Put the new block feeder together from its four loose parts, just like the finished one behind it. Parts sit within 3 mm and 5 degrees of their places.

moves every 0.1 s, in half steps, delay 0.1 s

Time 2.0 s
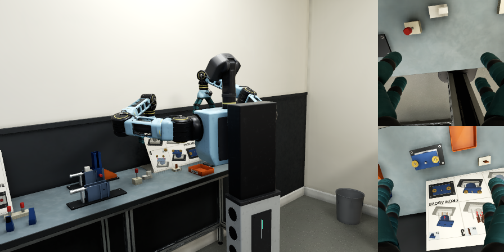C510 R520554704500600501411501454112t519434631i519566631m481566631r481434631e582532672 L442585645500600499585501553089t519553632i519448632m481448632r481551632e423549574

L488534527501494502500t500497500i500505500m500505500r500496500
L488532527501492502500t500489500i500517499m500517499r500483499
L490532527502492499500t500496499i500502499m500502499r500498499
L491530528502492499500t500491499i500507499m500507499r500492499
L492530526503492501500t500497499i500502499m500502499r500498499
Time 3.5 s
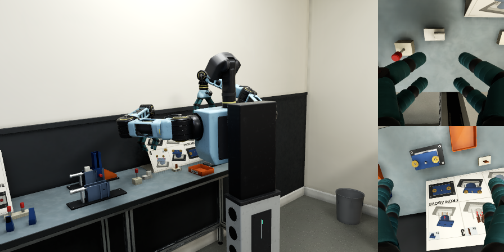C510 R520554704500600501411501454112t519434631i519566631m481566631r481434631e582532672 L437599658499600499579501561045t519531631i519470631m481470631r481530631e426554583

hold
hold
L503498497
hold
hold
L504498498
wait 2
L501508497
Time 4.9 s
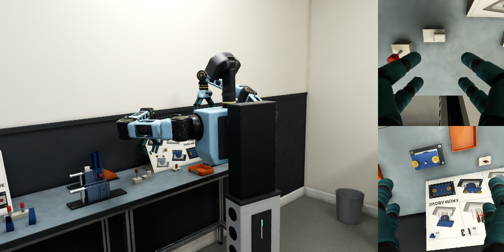C510 R520554704500600501411501454112t519434631i519566631m481566631r481434631e582532672 L437607657499600500579501562047t519532631i519468631m481468631r481531631e426557581

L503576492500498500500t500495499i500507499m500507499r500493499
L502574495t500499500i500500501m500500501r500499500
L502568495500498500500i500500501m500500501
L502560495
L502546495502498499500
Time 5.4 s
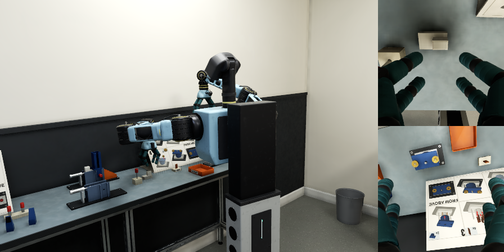C510 R520554704500600501411501454112t519434631i519566631m481566631r481434631e582532672 L438622656499600500578501563044t519530631i519470631m481470631r481530631e426563581

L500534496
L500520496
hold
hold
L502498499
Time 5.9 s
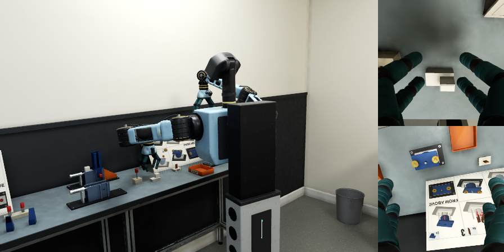C510 R520554704500600501411501454112t519434631i519566631m481566631r481434631e582532672 L437627655500600500578500563044t519530631i519470632m481470632r481530631e426565580

hold
hold
L508498494
L517498488
L526498479
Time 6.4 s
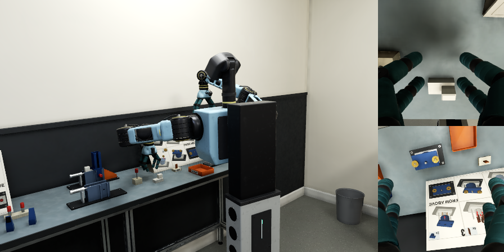C510 R520554704500600501411501454112t519434631i519566631m481566631r481434631e582532672 L438627655500600500578500563044t519530631i519470632m481470632r481530631e426565579

L534498473t500499500i500501499m500501499
L541498470
L543500469i500502500m500502500r500498500
L542500467498498501500i500501500m500501500r500499500
L540502466
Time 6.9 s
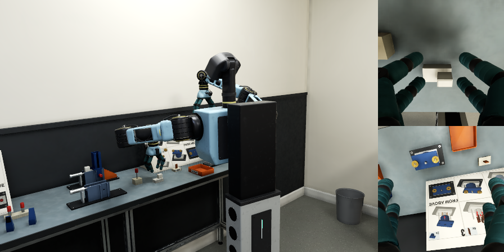C510 R520554704500600501411501454112t519434631i519566631m481566631r481434631e582532672 L446627649499600501577500563042t519529631i519471631m481471631r481529631e424565576

L536502468
L531504471t500499500i500502500m500502500r500498500
L528508474i500501500m500501500r500499500
L522512477r500499500
L520522482t500495500i500507499m500507499r500493499e499500498
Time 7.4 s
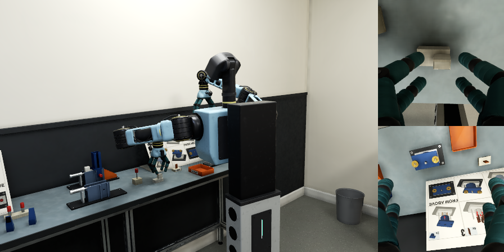C510 R520554704500600501411501454112t519434631i519566631m481566631r481434631e582532672 L452629643499600500577501564040t519529631i519472631m481472631r481528631e423566573

L516530486t500499500i500501500m500501500r500499500e501504502
L513532490
L507526492t500501500
hold
L503506497
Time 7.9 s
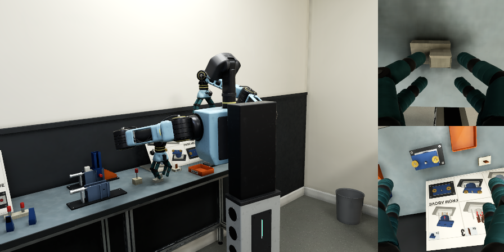C510 R520554704500600501411501454112t519434631i519566631m481566631r481434631e582532672 L455634641499600500577501564037t519527631i519474631m481474631r481527631e423567573

hold
L501500497
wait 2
L503500497
L502502495500502500500i500501500m500501500r500499500
Lt500495499i500508498m500508498r500492498
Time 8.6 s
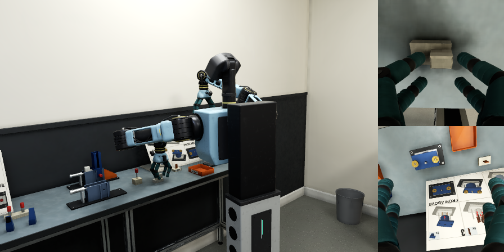C510 R520554704500600501411501454112t519434631i519566631m481566631r481434631e582532672 L455635641499600500577501564037t519527631i519473631m481473631r481527631e423567572

Lt500499500i500501500m500501500r500499500
Lt500493499i500510498m500510498r500490498
Lt500496501i500503501m500503501r500497501
Li500503501m500503501r500496501
Li500502501m500502501r500497501
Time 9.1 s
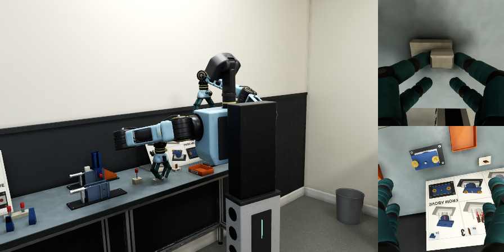C510 R520554704500600501411501454112t519434631i519566631m481566631r481434631e582532672 L455635640499600500578501563025t519521631i519480631m481481631r481519631e423567572

Lt500501500i500504501m500504501r500496501
Li500505500m500505500r500495500
Li500500499m500505500r500495500
L504500498m500506500r500494500
Li500498500m500505500r500495500
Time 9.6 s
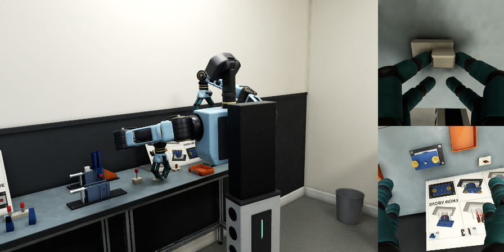C510 R520554704500600501411501454112t519434631i519566631m481566631r481434631e582532672 L455635640499600500578501563025t519523631i519481631m481486631r481513631e423567572

Lm500505500r500495500
Lm500505500r500494500
Lm500505500r500494500
Lm500505500
Lt500491498i500513496m500511495r500489495
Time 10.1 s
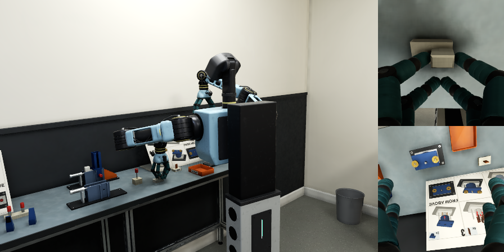C510 R520554704500600501411501454112t519434631i519566631m481566631r481434631e582532672 L455635640499600500578501563026t519522631i519480631m481493632r481507632e423567572

Lt500495500i500506500m500503500r500498500
Lt500498499i500503499m500504498r500496498
Lt500491496i500514494m500515492r500484492
Lt500483493i500526487m500526484r500473484
Lt500479491i500531483m500531479r500469478
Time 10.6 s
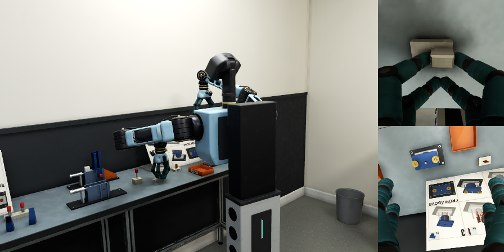C510 R520554704500600501411501454112t519434631i519566631m481566631r481434631e582532672 L455635640499600500578501563020t519520630i519483631m481494631r481505631e423567572

hold
Lr500470479
Lt500481492
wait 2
L501486497
L501472497
L502454499
L502442499500496500500
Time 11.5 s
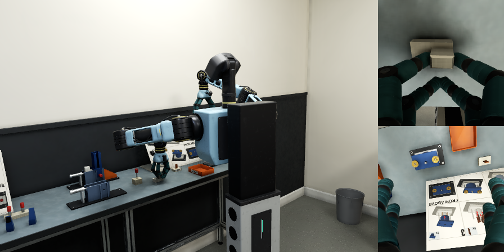C510 R520554704500600501411501454112t519434631i519566631m481566631r481434631e582532672 L455633640499600500578501563020t519519630i519483631m481495631r481504631e423566572

L499434498500484500500
L496430495500470500500
L490432492500460500500
L483436488498458501500
L478442486498456501500
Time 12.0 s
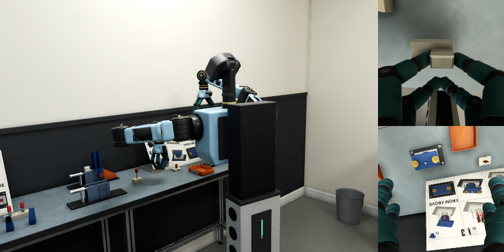C510 R520554704500600501411501454112t519434631i519566631m481566631r481434631e582532672 L454619640499600500566500576020t519519630i519483631m481495631r481504631e422561570

L475446485498458501500
L473454484500456500500
L472458482500456500500
L472466482500456500500
L472470482498458501500
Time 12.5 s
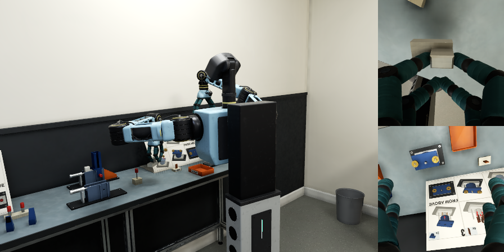C510 R520554704500600501411501454112t519434631i519566631m481566631r481434631e582532672 L448609636499600500538501593020t519519630i519483631m481495631r481504631e420558565

L473476484498458501500
L474478481498458501500
L473478479500456500500
L469478477500456500500
L469478477500456500500
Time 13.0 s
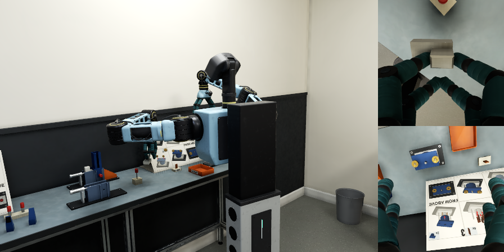C510 R520554704500600501411501454112t519434631i519566631m481566631r481434631e582532672 L442604633500600499507501600020t519519630i519483631m481495631r481504631e420556560

L469480475500458500500
L469482475500458500500
L468482473500458500500
L468482473498456501500
L468482473498456501500
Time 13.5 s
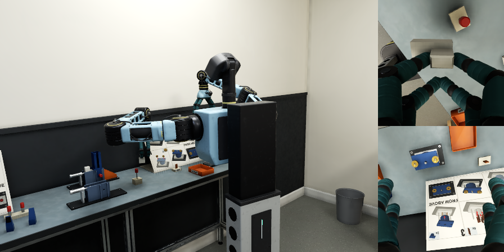C510 R520554704500600501411501454112t519434631i519566631m481566631r481434631e582532672 L434600628500600499475501597020t519519630i519483631m481495631r481504631e419555553

L468484473498456501500
L467486471501456502500
L467488471501458502500
L465488472500458500500
L466488474498458501500
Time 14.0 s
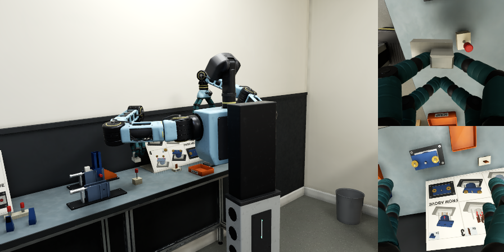C510 R520554704500600501411501454112t519434631i519566631m481566631r481434631e582532672 L427597622500600499445501584020t519519630i519483631m481495631r481504631e420554546

L466490474498456501500
L466492474498456501500
L465496472500456500500
L463498473500458500500
L462500471501458502500
